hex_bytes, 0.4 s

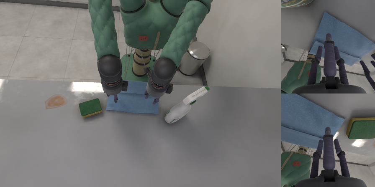R -55 667 295, 0 100 0, -61 1 -79, 41. L 127 668 292, 0 100 -1, -61 -1 -79, 40. Camera 1626, 10 90 42, 99 -11 0

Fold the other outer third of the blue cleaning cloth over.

8CC92C8487F980F46B9988D294484E7EC81B4789A6
